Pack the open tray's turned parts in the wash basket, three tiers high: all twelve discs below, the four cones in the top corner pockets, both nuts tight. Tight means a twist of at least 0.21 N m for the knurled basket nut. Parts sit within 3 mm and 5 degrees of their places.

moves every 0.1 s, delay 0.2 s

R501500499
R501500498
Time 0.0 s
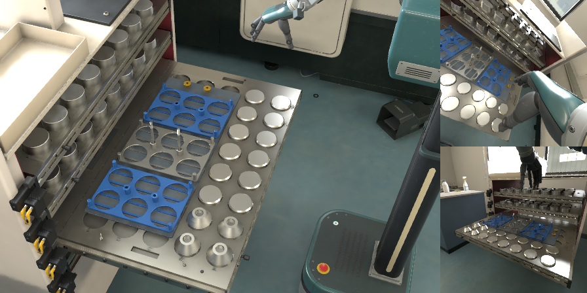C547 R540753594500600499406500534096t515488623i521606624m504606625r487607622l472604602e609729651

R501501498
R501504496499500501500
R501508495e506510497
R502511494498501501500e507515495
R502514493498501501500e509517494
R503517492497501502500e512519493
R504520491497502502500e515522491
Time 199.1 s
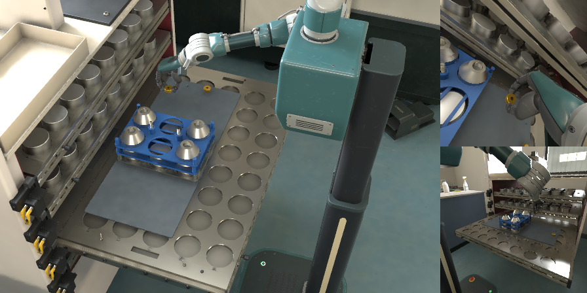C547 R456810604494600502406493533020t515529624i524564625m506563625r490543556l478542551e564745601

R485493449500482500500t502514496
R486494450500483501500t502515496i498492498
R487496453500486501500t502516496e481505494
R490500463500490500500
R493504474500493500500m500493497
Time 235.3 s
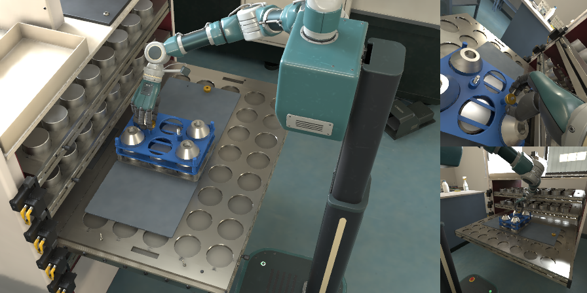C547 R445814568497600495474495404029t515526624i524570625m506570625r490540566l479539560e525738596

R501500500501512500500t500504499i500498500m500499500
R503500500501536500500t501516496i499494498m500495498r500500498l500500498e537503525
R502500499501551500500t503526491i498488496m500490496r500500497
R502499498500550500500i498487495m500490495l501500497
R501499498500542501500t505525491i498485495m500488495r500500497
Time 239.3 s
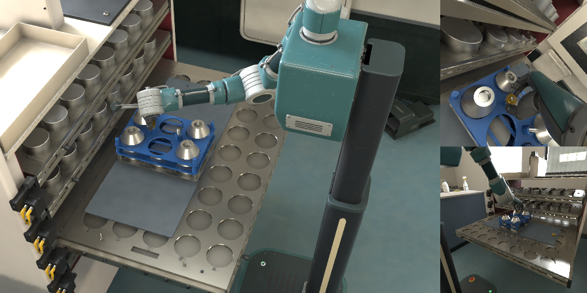C547 R445813567498600505482495598025t515527624i524567625m505567626r490543556l478542551e532767562

R502499500499440500500t500498500m500502500r500499502l500499502e530470558
R502499499499441500500r500498503l500499503
R501499500499447501500t500499500m501501500r500498506
R501499500499453501500i500501500r500499504l501498503e497459538
R500499501499458500500l501498503
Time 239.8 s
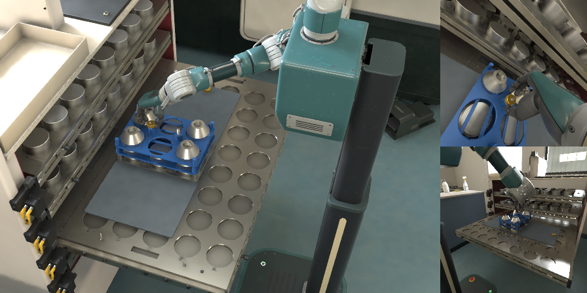C547 R445813567495600502406495532030t515524624i524569625m505570625r490541558l478541553e548756590

R500498502499464500500r500500502l501499503
R500499502499469500500r500500502
R500499502499471500500r500500502l500500502
R499499502500470500500r500500502l500500502
R499498500500468500500r500500502
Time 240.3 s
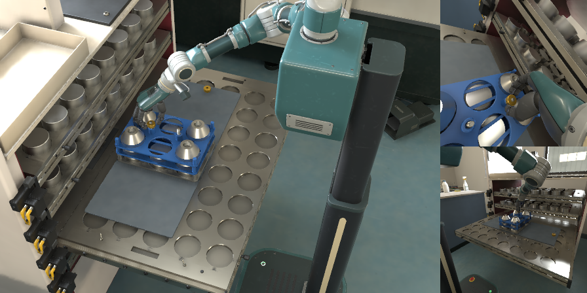C547 R445813567495600498408494462032t515524624i524570625m506570625r490540563l479539557e543737604

R499498498499466500500r500500502l500500501
R499498499499465500500t500501500i500498500m500499500e480514483
R500500499500457500500t500504500
R501501499500448500500t500501500
R499500499500451500500t500505500i500495500m500496500
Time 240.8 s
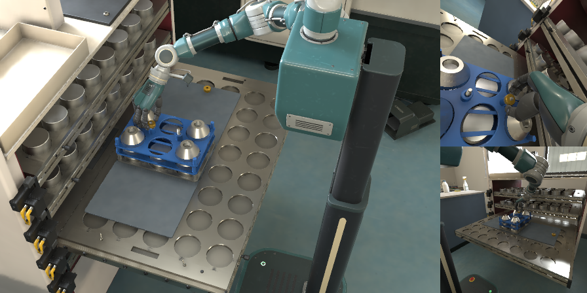C547 R445813568496600496443494418031t515524624i524570625m506570625r490540566l478539559e534737601

R500500498500462500500t500504500i500495500
R502500499501487500500t500501500m500496500
R502500499501513500500t500506498i500497499m500499499
R502501500501536499500t501520494i499492497m500494497r500500498l501501498
R502500500501550499500t503529489i498487495m499489495r500500497e548503528
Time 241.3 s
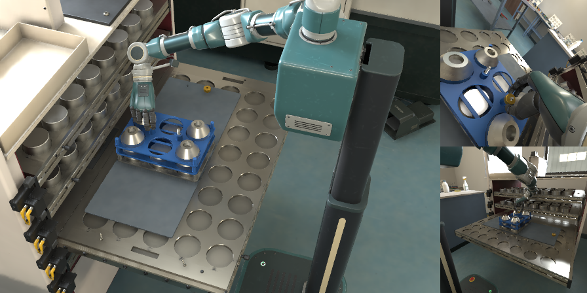C547 R444814567499600494506494400024t516526625i524565626m506566625r490540566l478539559e516738589

R501499499500550500500t505528489i498486495l501501497
R501499498500543501500t505527490i497485495m499489496r500500497
R500499498500538501500r500500497l500500498
R501499497500535501500t505524491i497486495m500490496l500500498
R501499497500532501500t505523492i498487496m500492497r500500497l500500498
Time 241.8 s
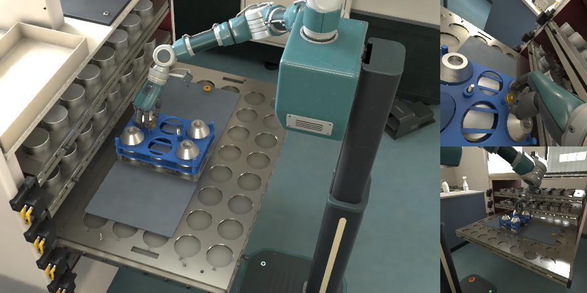C547 R445814568497600496437495422019t513531623i524564625m506564624r490540563l479540556e536739601

R501499497500530501500t505521493i499488497m500493498l500501498
R501499497500530501500t505520494i499489497r500501497l500501498e516516494
R500499496500532501500t505518494i498490497m500494498l500501498
R500499496500538500500t505516495i498491497r500501498l500501498
R500499497500542500500t505514496i498492498m500496498r500501498
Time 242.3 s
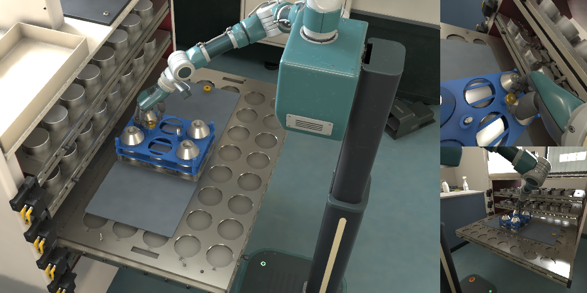C547 R445814568494600498405494469019t514530624i524564625m506564624r490540559l479541553e544740603

R500499497500549500500
R499499497501555500500r499501499
R499499497501559500500r499502499
R499499497501561500500e469528441
R499499497500561500500r500501500
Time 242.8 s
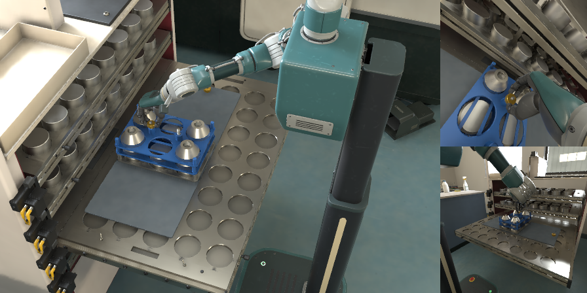C547 R445814567494600502411494545020t514529624i523564625m506564624r490542556l478542551e548759586

R498499498500561499500
R499499498500553499500
R500499497501541498500t509515496i499494498m500495498
R501499498501525498500e475493482
R502499498500512499500t510516496i499493498m500492497
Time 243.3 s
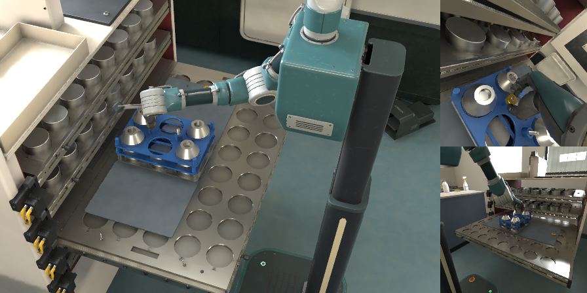C547 R444814567498600504493495600020t511529624i523563625m506566624r490543556l478542551e530768557

Rt505515495i498492497m500489496
Rt505516495
Rt504515496m499490497
R502499498500499499500t502507498i500497499m500496498
R503499498500498499500t500499500i501500500m500501500
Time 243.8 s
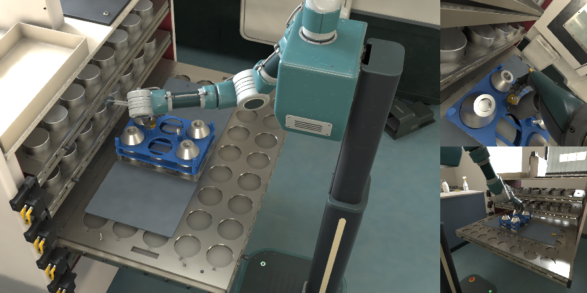C547 R444814567499600505516495599020t516530624i524563625m506567625r490543556l478542551e524766553

R503499498500498499500i500501500m500501500
R502499498500498499500t500498500i500502500m500502500
R501499498500491499500t500498500i499502500m500502500
R501499499500480500500t500497500i500503500m500504500
R501499500500467500500m500502500
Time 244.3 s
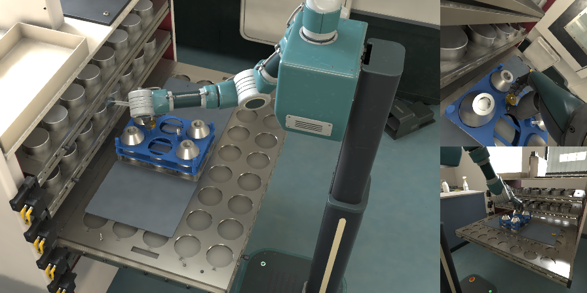C547 R445814567500600505513495599024t516528624i524566625m506568625r490543556l478542551e525766553

R502498500500456500500t500498500i500502500m500500499e535500540
R502498499500450500500t500498500i500502500m500498500r500500503l500500503
R502499499500448501500m500499500r500498506l500499503
R501499499500447501500m500500501r500496505l501498506e531480552
R501499499500447501500i500499500r500498507l501498506
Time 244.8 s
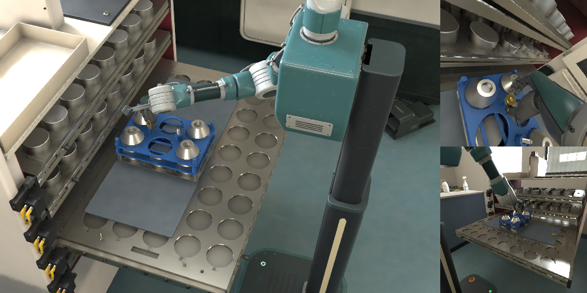C547 R445813567497600505453495588030t515525624i524569625m506570624r490543557l478542552e538767569

R501499499500448500500t500502500i499498500m500499500
R501500499499449500500t500499500i500499500m500499500
R500500500499456501500t500504500i500495500m500495500e497461539
R500500502499466501500i500495500
R500500502499479501500i500495500m500495500
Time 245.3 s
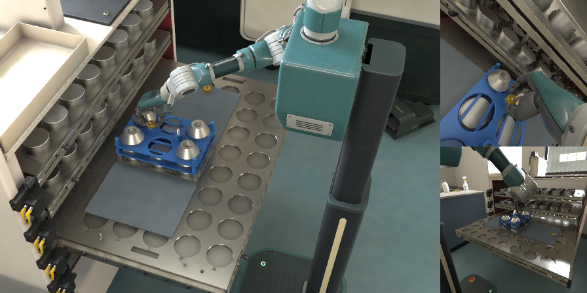C547 R445814566495600502401494515029t516525624i524569625m506570625r490540566l479539559e549753593

R500499501499492500500t499498500i500495500m500495500
Rt500509498i499495499m500496498r500500499
R500499499500502500500t501522494i498490497m499491496r500500497l500500497
Rt502525491i498489495m499489494l501500497
R500499499500502500500t502523493i498489496r500500497
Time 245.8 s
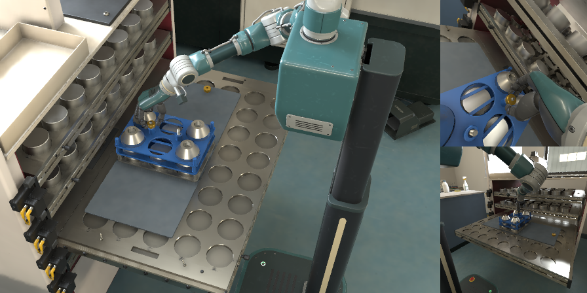C547 R445814567494600499402494482023t515527624i524563626m506565626r490540566l479539559e547744601

R500499499500508500500t503524492i498487496m500487495r500500497l501501498
R500499499500517500500t504527490i498485495m500486494l500500498
R500499499500523501500t505531487i497484494m500484493r500500497l500500498
R500499499500525501500t506533486i497484494m499483493l500500498
R500499500501524500500r500501497l500501498
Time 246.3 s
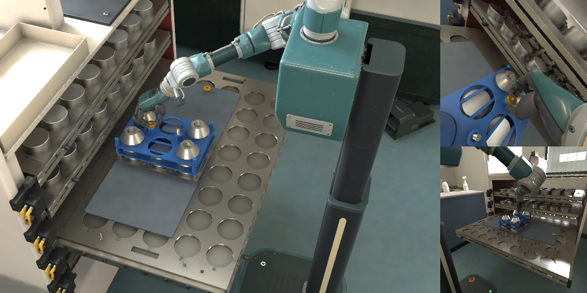C547 R445814567494600499400494495019t514529624i524562625m506564625r490540561l479540555e548747598

R500499501501523500500t507532487i497486495m498482492l500501498
R500499501501522500500t509530488i497488495r500501498l500501498
R501499501501522500500t510528489i497490496m499483492r500501498
R501499501500521500500t511526490i498491496m499484493l500501499
R502499502500520500500t511525491i498492497r500501499
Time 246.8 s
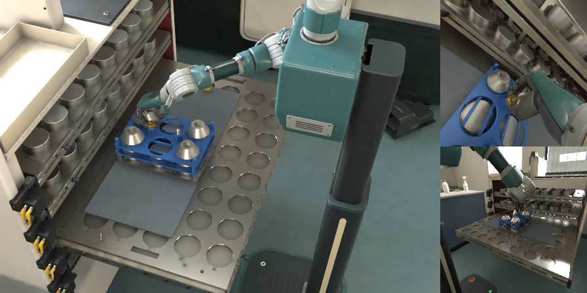C547 R445814566494600501407494535018t510530624i524559625m506565626r490541557l478541552e549758588

R502499502501514500500t511524492r499502499
R502499501501507499500t512524492
Rm499485494
hold
Rt511521493i498491497m499486494
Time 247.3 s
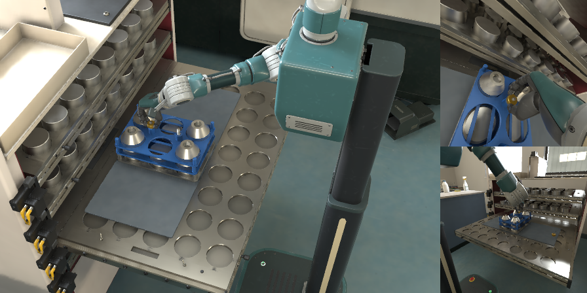C547 R445814566494600503419494559019t511530624i524561625m506566626r490543556l478542551e547763581

Rt505510498i499496499m500494498
Rt499500500i499500500m500501500
Rt500499500i500501500
R501499500t500499500i500501500m500502500
Rt501498500i500501500m500502500
Rt500497500i499503500m500504500
Rt502493500i500509500m500506500r500498504l501498503
Rt503495500i499510499m500504499r500499503l500499503
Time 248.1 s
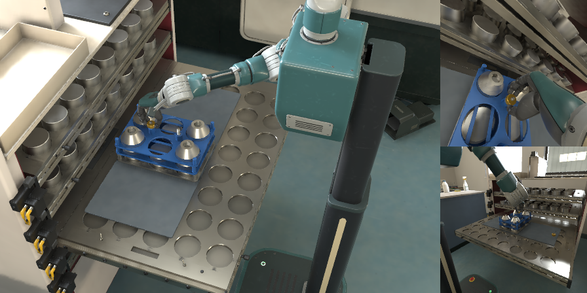C547 R445814567495600503420494559024t511527624i525564626m507568626r489543556l478542551e547763580

Ri499506499r500498507l501498505
Ri499502500r500499504
Rt501500500i500499500l500500502
Rr500500502l500500502
R501493500i500499500l501499502
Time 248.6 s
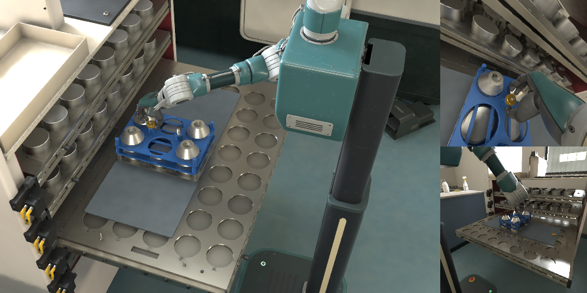C547 R445814567495600503420494559037t514521624i524573625m507573625r490541562l479539556e547763581

R503484501t500498500i500502500m500502500r500500502l501499503
R509483513500502500500r500500502
R518490529500503500500e518489521
R526497542500505500500e526485525
R528500546500506500500e529484524
